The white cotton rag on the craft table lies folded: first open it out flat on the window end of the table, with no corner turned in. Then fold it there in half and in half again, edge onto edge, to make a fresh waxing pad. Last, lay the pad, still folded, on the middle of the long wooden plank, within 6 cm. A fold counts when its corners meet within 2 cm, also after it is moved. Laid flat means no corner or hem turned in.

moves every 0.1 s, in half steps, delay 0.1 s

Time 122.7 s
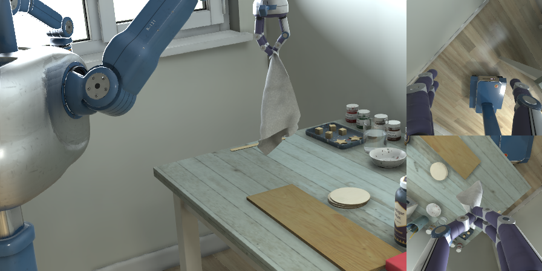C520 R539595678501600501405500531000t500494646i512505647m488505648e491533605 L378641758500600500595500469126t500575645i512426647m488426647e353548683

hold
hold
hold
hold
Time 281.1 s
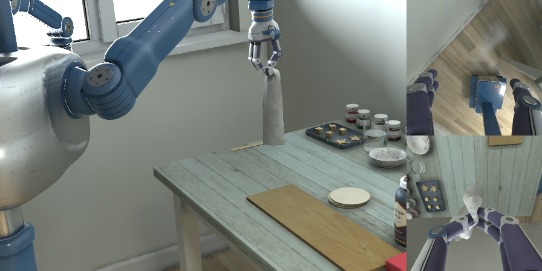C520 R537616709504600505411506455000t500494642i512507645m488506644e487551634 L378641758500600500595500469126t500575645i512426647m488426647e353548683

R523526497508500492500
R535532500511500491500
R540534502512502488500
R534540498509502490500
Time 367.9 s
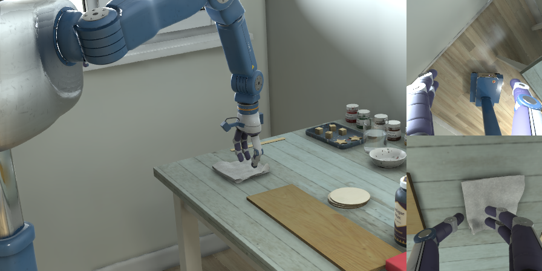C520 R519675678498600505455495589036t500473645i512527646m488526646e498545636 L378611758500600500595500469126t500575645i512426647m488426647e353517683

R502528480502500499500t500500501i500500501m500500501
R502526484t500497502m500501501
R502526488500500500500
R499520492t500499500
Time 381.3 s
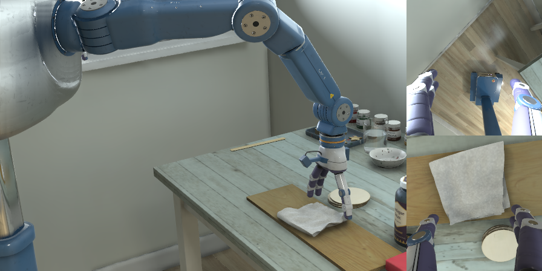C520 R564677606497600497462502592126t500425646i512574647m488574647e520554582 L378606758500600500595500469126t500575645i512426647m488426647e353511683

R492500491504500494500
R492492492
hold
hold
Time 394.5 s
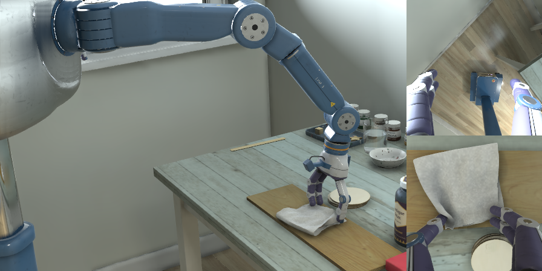C520 R561681610484599499455493589078t500441644i512536647m488536647e519561596 L378606758500600500595500469126t500575645i512426647m488426647e353511683

hold
hold
R497498493
hold
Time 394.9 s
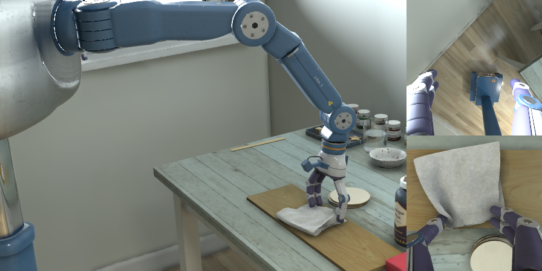C520 R561681610486599497454496589078t500441644i512536646m488536646e519560596 L378606758500600500595500469126t500575645i512426647m488426647e353511683

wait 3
R497496493
hold
hold
Ri500508500m500508500
hold
Ri500508500m500508500
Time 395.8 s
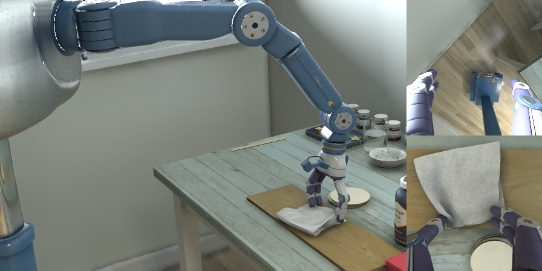C520 R561681610486599497454496589078t500441644i512536646m488536646e519560596 L378606758500600500595500469126t500575645i512426647m488426647e353511683

Ri500507500m500507500
hold
hold
hold
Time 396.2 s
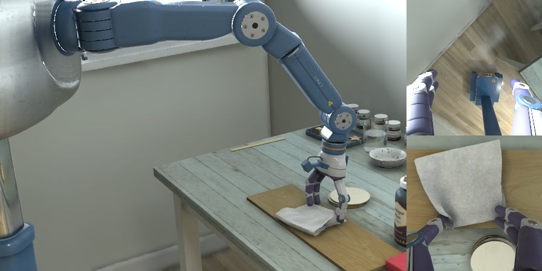C520 R561681610486599497454496588087t500441644i512546647m488546646e519560596 L378606758500600500595500469126t500575645i512426647m488426647e353511683

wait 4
R496496495500498500500
hold
hold
hold
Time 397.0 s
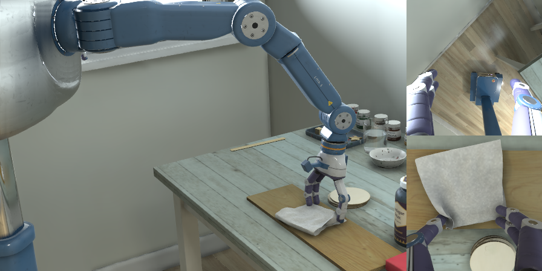C520 R561681610486599496453496588089t500441644i512546646m488547646e519560596 L378606758500600500595500469126t500575645i512426647m488426647e353511683

Ri500506500m500505500
hold
Rm500505500
hold
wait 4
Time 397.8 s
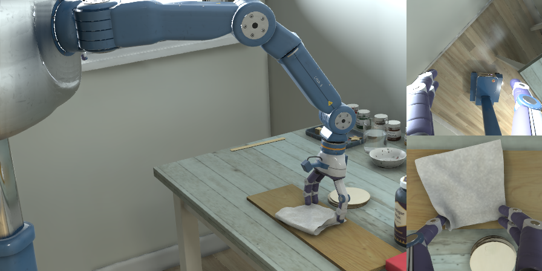C520 R561681610486599496453497588094t500441644i512552647m488552646e519560596 L378606758500600500595500469126t500575645i512426647m488426647e353511683

hold
R497494493505500502500
R497490493511502504500
R500486491517508508500
R503484492522512510500
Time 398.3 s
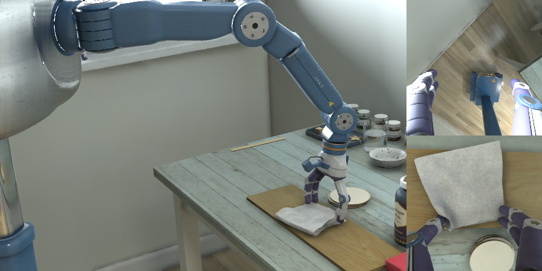C520 R561681610484599501454492588095t500440644i512552647m488552646e519560595 L378606758500600500595500469126t500575645i512426647m488426647e353511683

R503486492517510508500
hold
hold
hold
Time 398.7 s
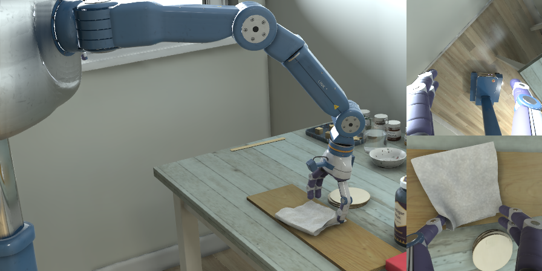C520 R562679610480597510459483589094t500441644i512552647m488552646e519562592 L378606758500600500595500469126t500575645i512426647m488426647e353511683

hold
R498494494500500500500
hold
hold
hold
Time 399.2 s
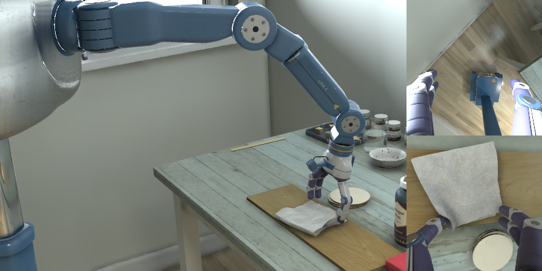C520 R562679610480598509459483589094t500441644i512552647m488552646e519562593 L378606758500600500595500469126t500575645i512426647m488426647e353511683

hold
Ri500497500m500497500
Ri500492500m500492500
Ri500492500m500492500
Ri500492500m500492500
Ri500493500m500493500
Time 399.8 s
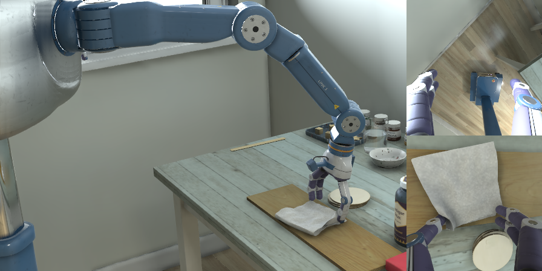C520 R562679610480598509459483589088t500441644i512546646m488546646e519562593 L378606758500600500595500469126t500575645i512426647m488426647e353511683

hold
hold
hold
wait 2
R494498496494496502500
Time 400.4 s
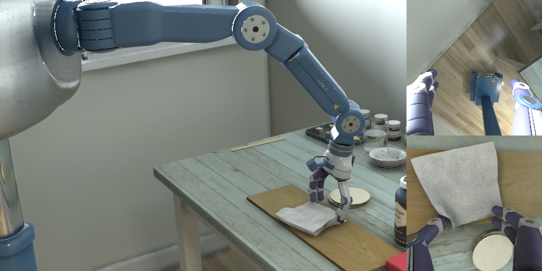C520 R562679610480597509459483589081t500441644i512540647m488540646e519562593 L378606758500600500595500469126t500575645i512426647m488426647e353511683

R492500497486492504500
R493502499485494500500
R493504499485498496500
R494502496489500494500
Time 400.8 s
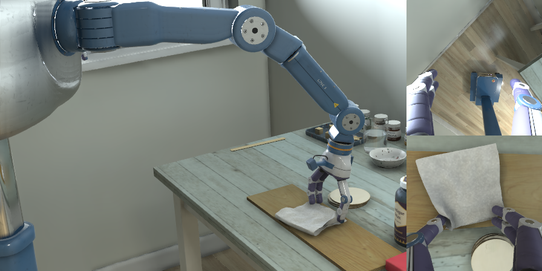C520 R562681610479598499455491589081t500441644i512540647m488540646e518564597 L378606758500600500595500469126t500575645i512426647m488426647e353511683

R496500495494502496500
R498498494497502497500
hold
hold
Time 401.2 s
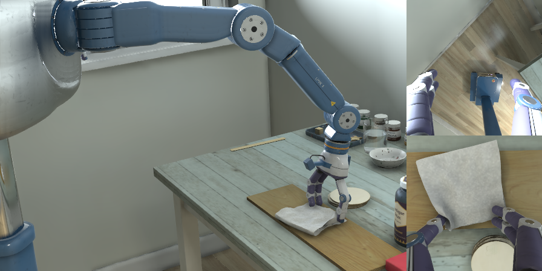C520 R562681610482598495455496589082t500441644i512540647m488540646e518564599 L378606758500600500595500469126t500575645i512426647m488426647e353511683

R497494493503500503500m500500501
R496492491506498504500m500499501
R494492492505496502500
R494494492
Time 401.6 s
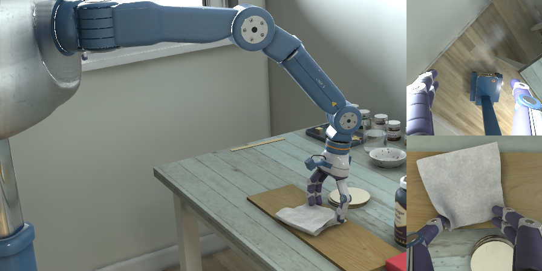C520 R561681610480598497454494589082t500441644i512539647m488539647e518564598 L378606758500600500595500469126t500575645i512426647m488426647e353511683

R495496493499498498500
R495498493495500498500m500501500
R496498495
R496496495499500498500
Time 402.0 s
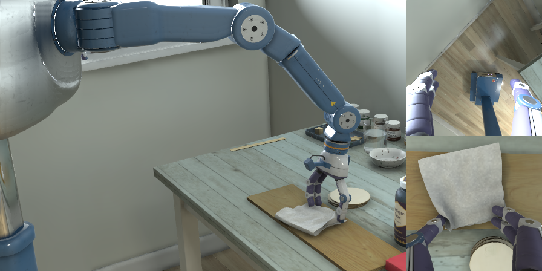C520 R561681610481598495452496588081t500441644i512539647m488539647e518563599 L378606758500600500595500469126t500575645i512426647m488426647e353511683

Rm500501500
R497496493
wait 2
Rm500508500
hold
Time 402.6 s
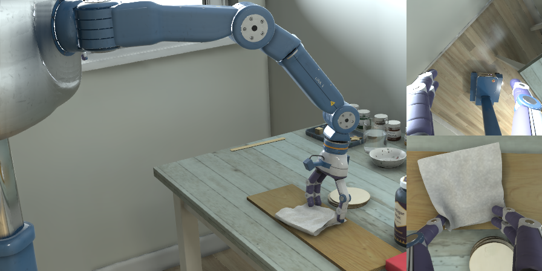C520 R561681610482598495452496588082t500440644i512539646m488539646e518563599 L378606758500600500595500469126t500575645i512426647m488426647e353511683

Rm500508500
Rm500508500
Rm500507500
Rm500506500
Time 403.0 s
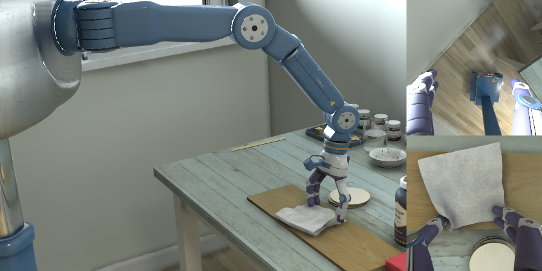C520 R561681610482598495452496588085t500441644i512539646m488545646e518563599 L378606758500600500595500469126t500575645i512426647m488426647e353511683

Rm500505500
hold
hold
hold
R497492493506502504500
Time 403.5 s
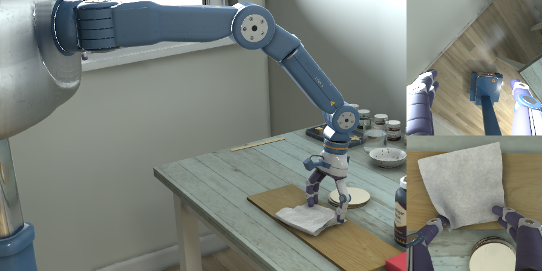C520 R561681610482598494452496588088t500441644i512539646m488552646e518563599 L378606758500600500595500469126t500575645i512426647m488426647e353511683

R499490492511504506500
R503486492517514504500
R507484495520522502500
R506488493516518502500
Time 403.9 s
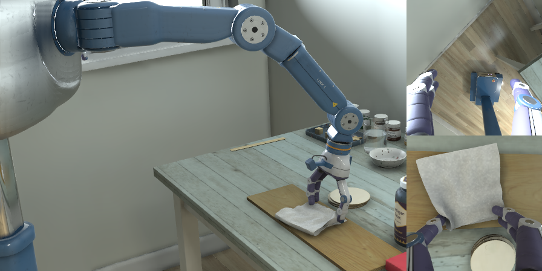C520 R562680610479598502456489589088t500440644i512539646m488552646e518563596 L378606758500600500595500469126t500575645i512426647m488426647e353511683

hold
hold
hold
R498494494500500500500
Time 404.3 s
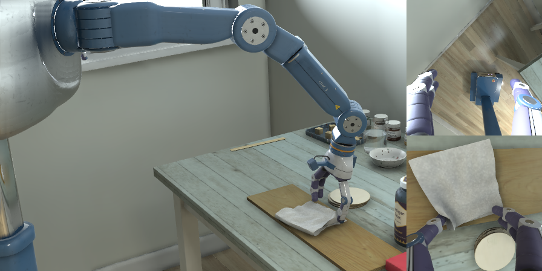C520 R563679610479597509463483591088t500441644i512539646m488552646e519564594 L378606758500600500595500469126t500575645i512426647m488426647e353511683

R498494494
hold
hold
hold
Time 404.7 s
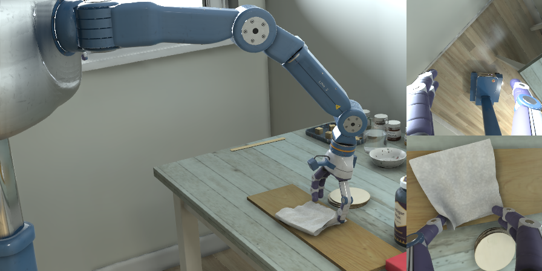C520 R563679610479597509463484591088t500441644i512539646m488552646e519564594 L378606758500600500595500469126t500575645i512426647m488426647e353511683

R496492495497502497500
R498488494494502496500
R505484487493500494500
R510482483491498495500
